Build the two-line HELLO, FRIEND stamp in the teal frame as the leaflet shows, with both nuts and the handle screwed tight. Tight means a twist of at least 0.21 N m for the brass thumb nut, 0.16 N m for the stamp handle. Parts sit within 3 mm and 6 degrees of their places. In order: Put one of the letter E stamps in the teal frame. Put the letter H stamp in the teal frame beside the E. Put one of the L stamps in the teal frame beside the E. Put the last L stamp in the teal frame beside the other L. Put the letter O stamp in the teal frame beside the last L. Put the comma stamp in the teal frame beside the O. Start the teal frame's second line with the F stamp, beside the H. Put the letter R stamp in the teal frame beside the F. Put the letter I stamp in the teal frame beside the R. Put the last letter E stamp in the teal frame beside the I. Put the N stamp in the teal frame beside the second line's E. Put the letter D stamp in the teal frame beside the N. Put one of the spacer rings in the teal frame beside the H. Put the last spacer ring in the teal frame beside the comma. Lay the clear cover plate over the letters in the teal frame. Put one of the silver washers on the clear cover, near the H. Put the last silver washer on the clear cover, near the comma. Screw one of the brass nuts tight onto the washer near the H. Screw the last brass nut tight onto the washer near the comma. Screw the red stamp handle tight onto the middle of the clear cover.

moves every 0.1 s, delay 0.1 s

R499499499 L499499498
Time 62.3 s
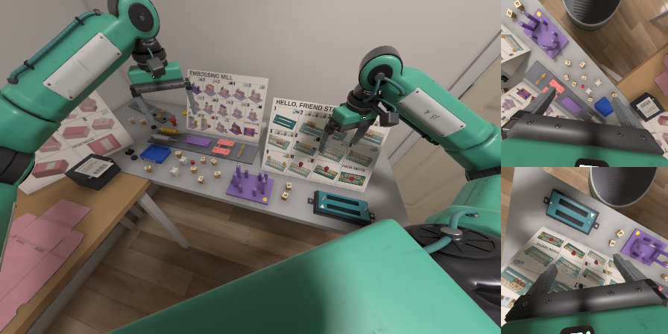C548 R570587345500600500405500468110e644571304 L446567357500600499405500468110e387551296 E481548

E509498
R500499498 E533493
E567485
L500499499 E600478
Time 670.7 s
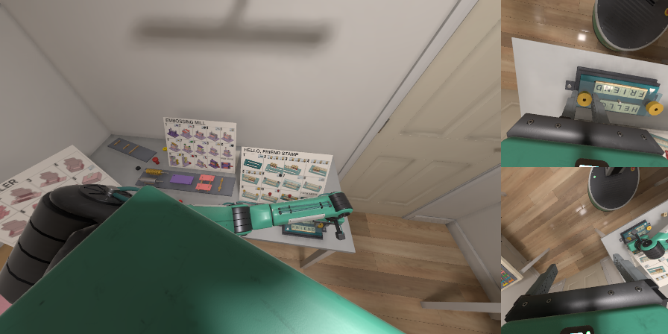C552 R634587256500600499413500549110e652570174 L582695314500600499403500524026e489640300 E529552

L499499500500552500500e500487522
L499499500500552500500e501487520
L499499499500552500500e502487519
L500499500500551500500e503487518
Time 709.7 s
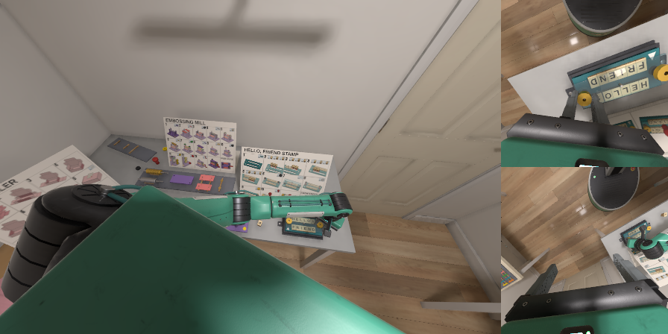C552 R634586256500600499413500549110e652569174 L582695314499600500422500563025e489635309 E529552

hold
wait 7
L499499499500507500500
L499499499500513500500
L500499499500516499500
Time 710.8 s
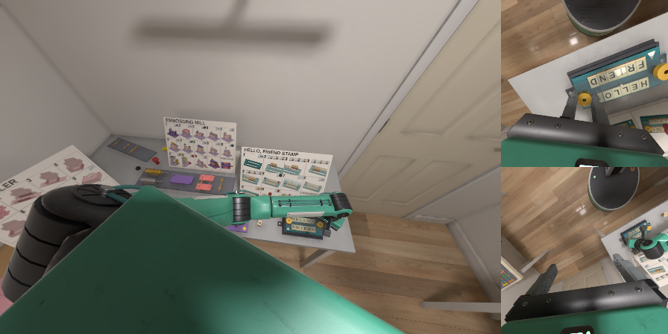C552 R634586256500600499413500549110e652569174 L582695314499600500425499566025e489635309 E529552

L500499499500517499500
L500499499500512500500
hold
hold
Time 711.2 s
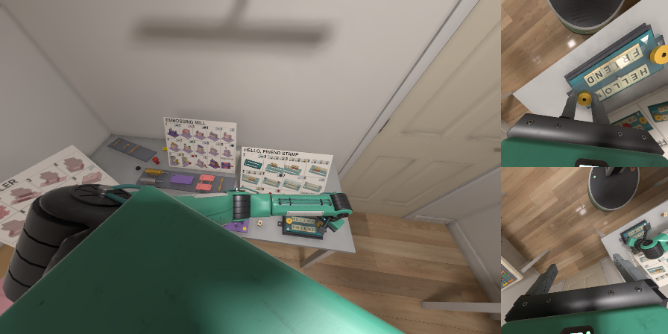C552 R634586256500600499413500549110e652569173 L582695314499600500439500579026e489634311 E529552

hold
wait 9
L499499499500501499514
L499499499500501499512
hold
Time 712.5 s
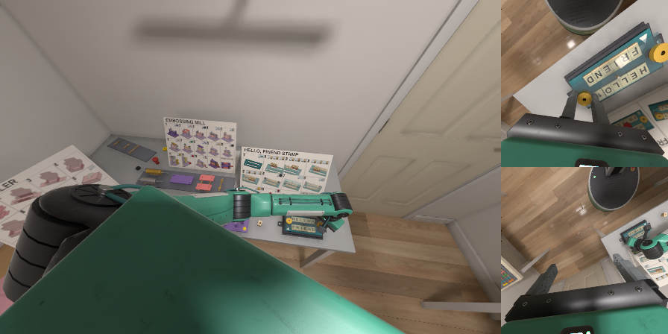C552 R634586256500600499413500549110e652569173 L582695314499600500440500580026e489634311 E529552

L499499499500500500500
hold
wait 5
L498499501
L498500501
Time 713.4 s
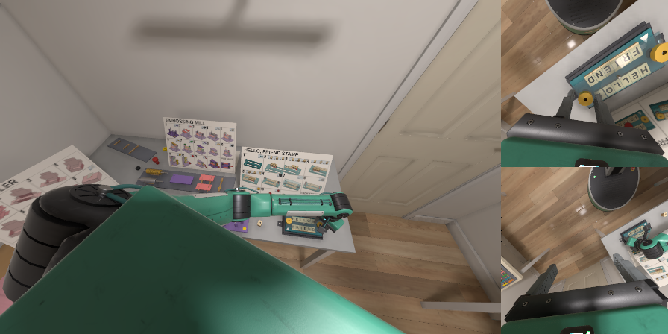C552 R634586256500600499413500549110e652569174 L582695314499600500440500580038e489634311 E529552

hold
hold
hold
L499490499
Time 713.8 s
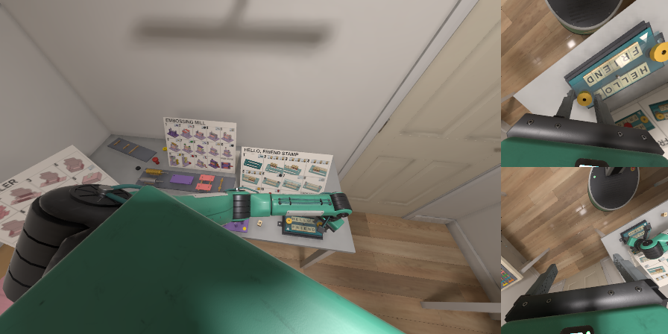C552 R634586256500600499413500549110e652569174 L582696314499600500440500580038e489634311 E529552

L499480499
L497469500
L492464501e496493513
L477467503500502500500
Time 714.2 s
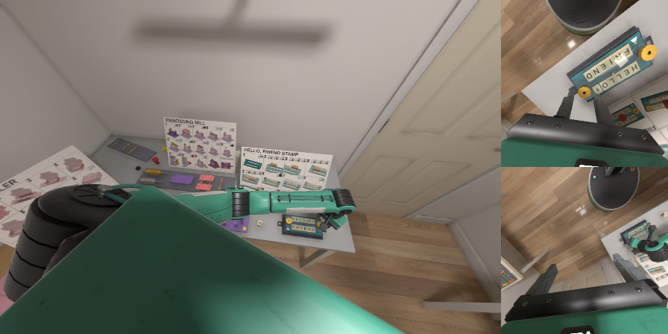C552 R634587256500600499413500549110e652569174 L581684315500600500440500580038e487633315 E529552

L462475505500503500512
L452482507500504500500
L449486509500504501500
L449488509500504501500
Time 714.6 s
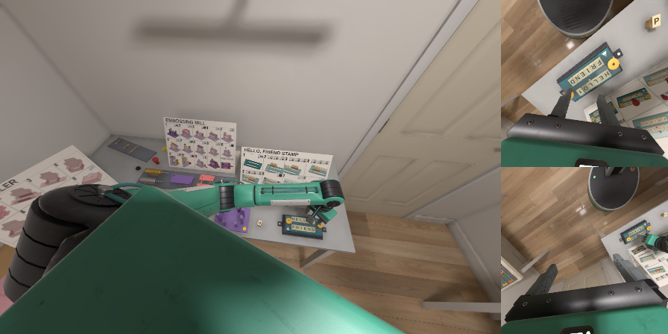C552 R634587256500600499413500549110e652569174 L566676317500600500444500583050e476634320 E529552

L451488508500504500500
L450488507499504500500
L450487507499504501500
L450486509500504501500
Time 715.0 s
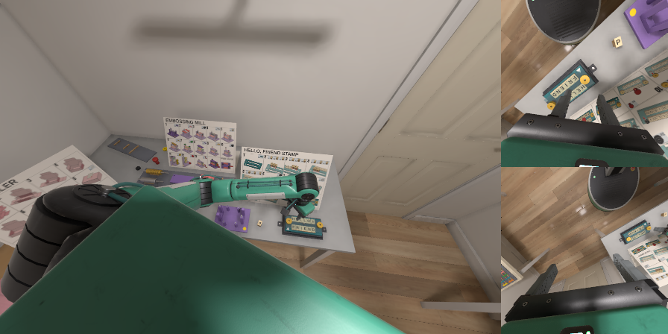C552 R634587256500600499413500549110e652569173 L546671321500600500448500586050e456635325 E529552

L450487509500504501500
L449488509500504500500
L449488508500504500500e452485507
L450489508500503501500e452483506
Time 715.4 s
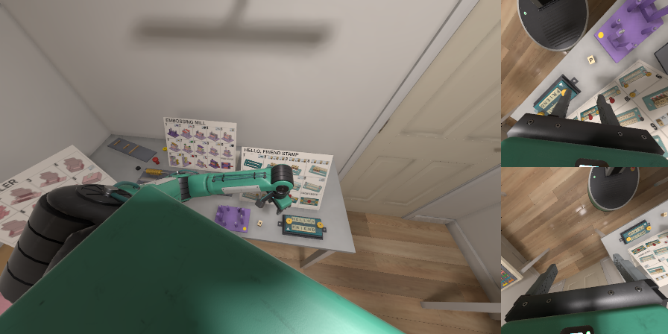C552 R634587256500600499413500549110e652569173 L525666325500600500454500589050e436631328 E529552

L452489509499503501500
L452491509499503500500
L451492510500503500500
L449493510500503500500
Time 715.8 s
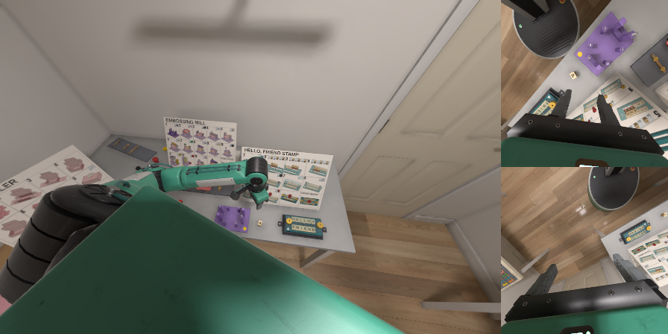C552 R634587256500600499413500549110e653569173 L505662329500600500458500591050e415624329 E529552

L448494510500503500500
L449496511500503501500
L451498511500503501500
L452499511500502500500
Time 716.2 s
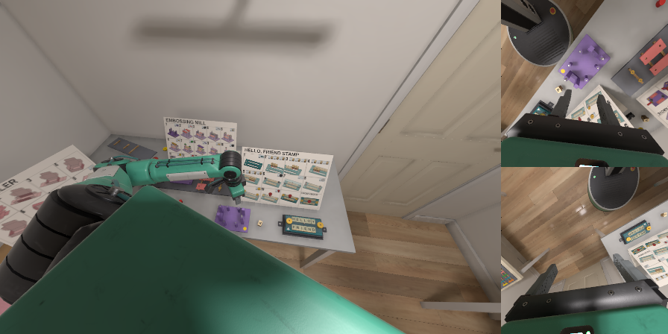C552 R634586256500600499413500549110e653569173 L484660334499600500462500592050e394610327 E529552

L452499513500502500500
L451498513500503500500
L451496512500503500500
L451495512500502500500
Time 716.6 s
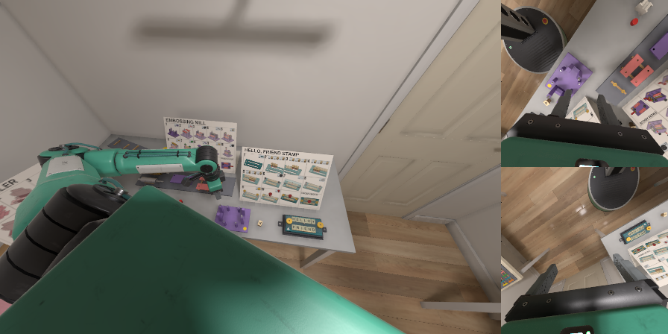C552 R634586256500600499413500549110e653569173 L464659339500600500466500594050e376591322 E529552

L451495512500502500500
L451498511500502500500
L451501511
L450502512500501500500
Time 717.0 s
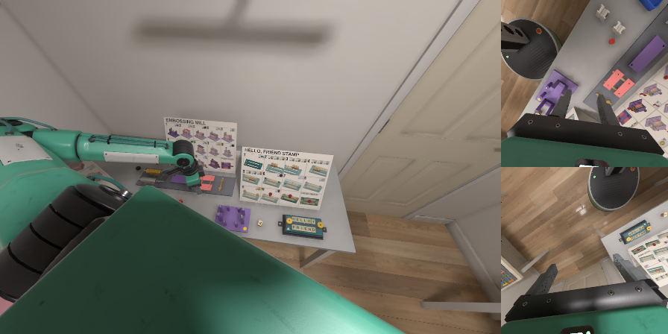C552 R634586256500600499413500549110e653569173 L443658345500600500468500595050e365566317 E529552

L450501513500502500500
L450500513
L450500512500501500500
L450501512500502500500
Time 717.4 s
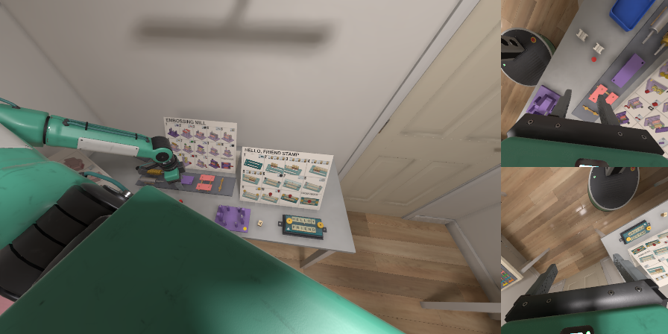C552 R634586256500600499413500549110e653569173 L422659351500600500470500595050e363545313 E529552

L451502513
L453502514
L453502513500501501500
L452502513500502501500
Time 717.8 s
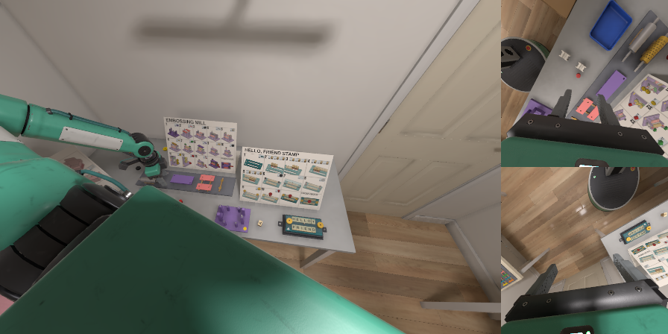C552 R634586256500600499413500549110e653569173 L402660357500600500472500596050e364534311 E529552

L451502514
L451502513501502500500
L453502511
L459502508
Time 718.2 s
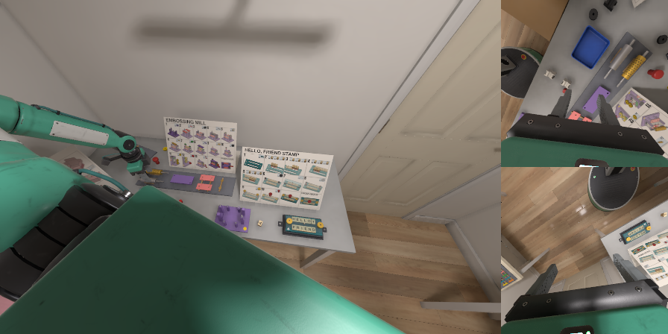C552 R634586256500600499413500549110e653569173 L381661363500600500475500597050e364532310 E529552

L466502506500501500500
L475501504
L482500503
L490499501
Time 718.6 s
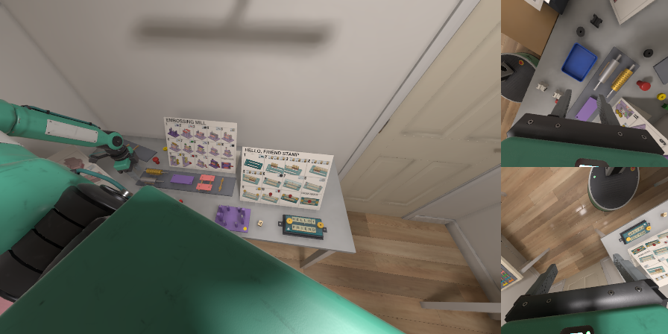C552 R634586256500600499413500549110e654569173 L368662366500600500476500597050e363534309 E529552

hold
hold
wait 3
L501499498
hold
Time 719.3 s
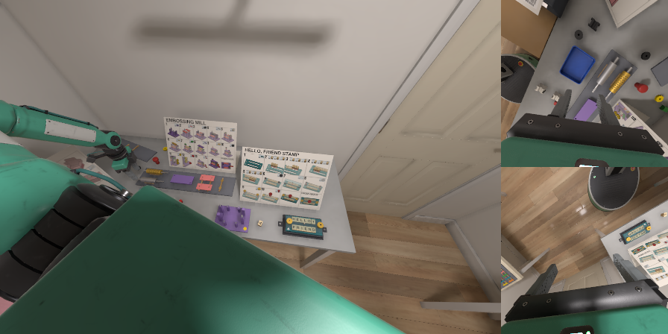C552 R634586256500600499413500549110e653570173 L367662366500600500476500597050e363535308 E529552

hold
hold
B502502500
B509510499
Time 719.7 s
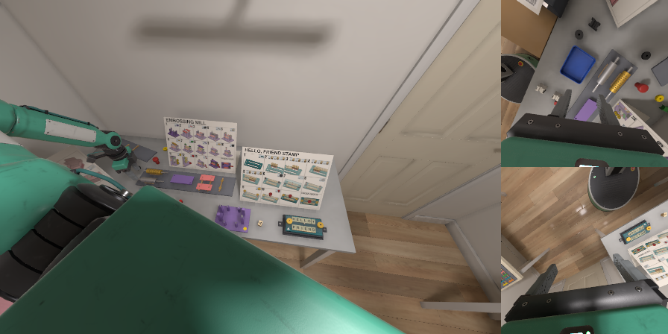C552 R634586257500600499413500549110e653570174 L367662366500600500476500597050e363534309 E529552

B518520499
L499502503 B527530498
B534538498
B539544498
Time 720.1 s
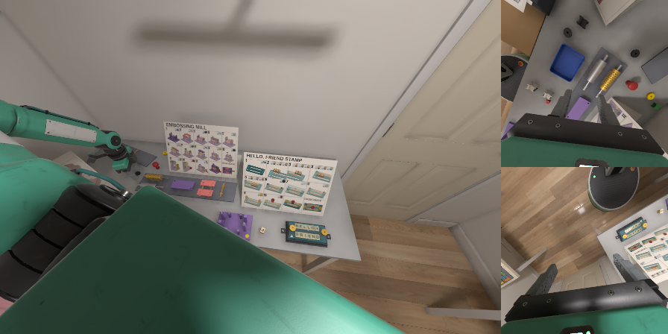C551 R634587257500600500413500549110e654570173 L367662367500600500476499597050e363535308 E529552

B541546498
B541546497
B538543497
B533537498
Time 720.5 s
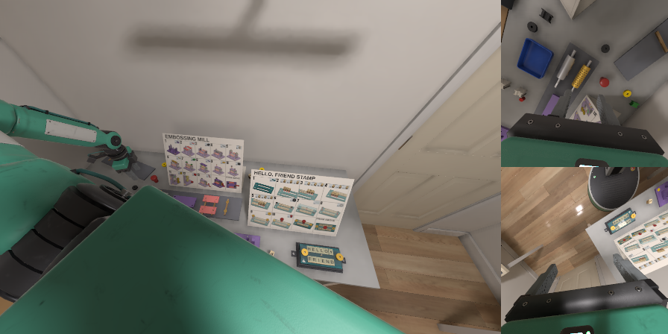C552 R634586256500600499413501549110e655570170 L367663366500600500476500597050e364534305 E529552

B526529498
B518520499
hold
hold
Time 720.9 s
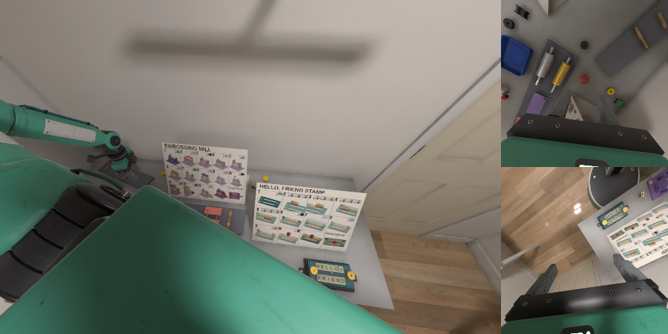C552 R635586255500600499413501549110e654569170 L367663365500600500476500597050e364534306 E529552

hold
hold
hold
hold
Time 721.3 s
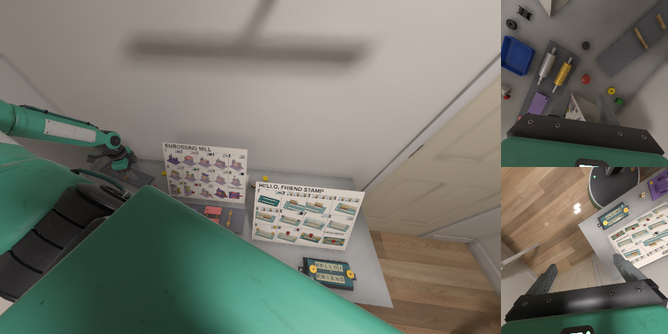C552 R634587257500600500413500549110e653569174 L367662367500600500476500597050e362534310 E529552

hold
hold
hold
hold
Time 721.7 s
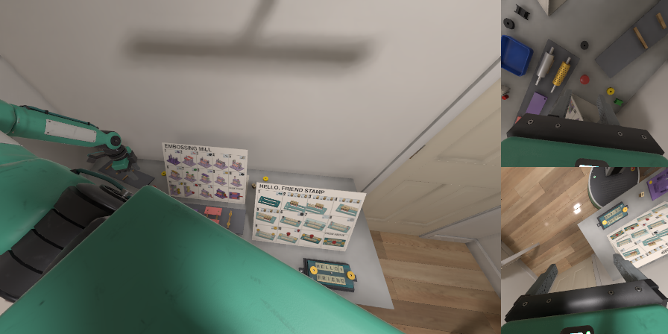C552 R634586256500600499413501549110e654569173 L367662366500600500476500597050e363534308 E529552

hold
L501506500
L502514501
L502523501
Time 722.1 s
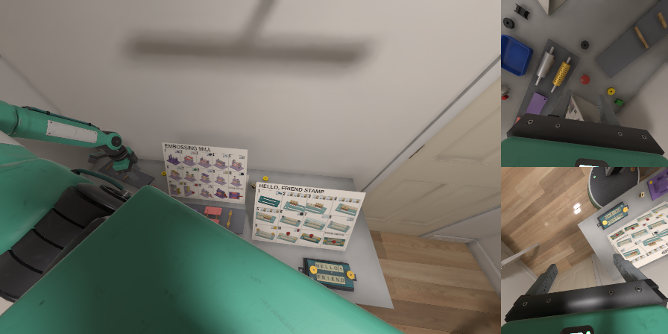C552 R634586257500600499413500549110e653570173 L367664366500600500476500597050e363535309 E529552

L503529501
L504533500
L505534500
L503531499
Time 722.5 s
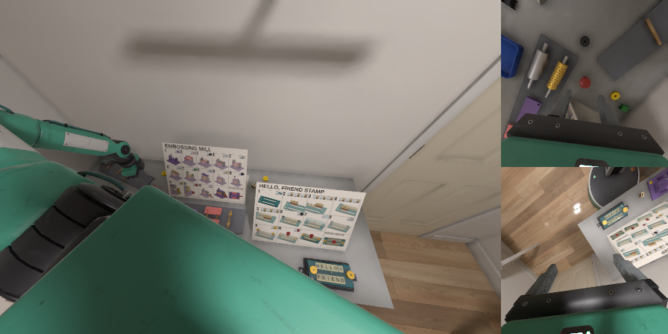C552 R634586256500600499413500549110e653569173 L369677367500600500476500597050e362546312 E529552

L501526498
L499519497
L500514498
L500511499
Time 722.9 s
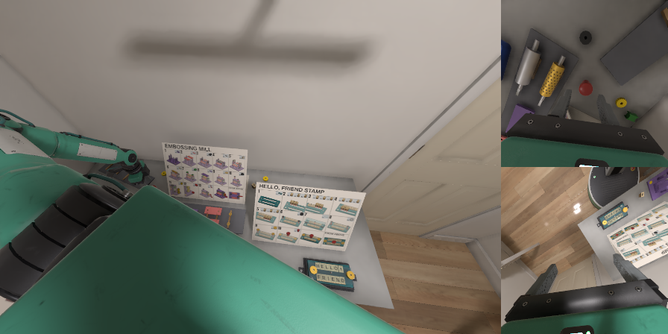C552 R634586256500600499413500549110e653569173 L369688367500600500476500597050e363557314 E529552

L501510499
L500508500
L500506501
L501504500
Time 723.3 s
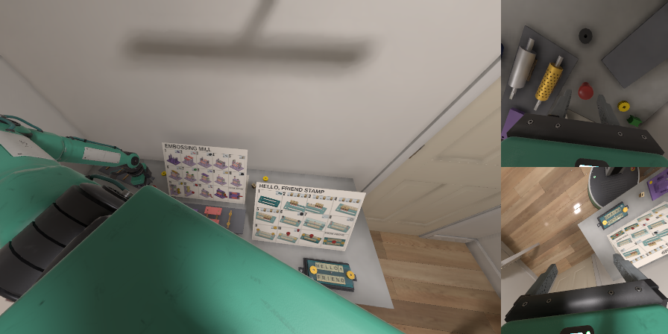C552 R634586256500600499413500549110e653569173 L369692367500600500476500597050e363560314 E529552

L501502499
hold
hold
L500499499
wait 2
L500501499500500500496
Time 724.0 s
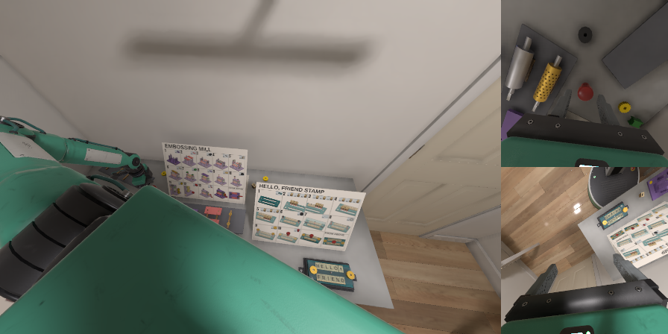C552 R634586256500600499413500549110e653569173 L369693367500600500476500597050e363562314 E529552

L500502499
L500504500
L500506500
L500508500
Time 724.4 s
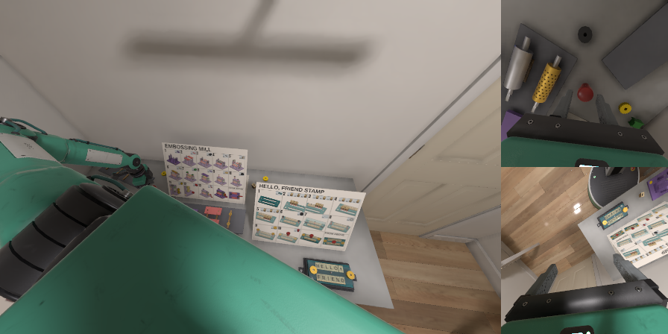C552 R634586256500600499413500549110e653569173 L369694367500600500476500597046e364563314 E529552

L500508499
L500508499
L501508499
L501507499
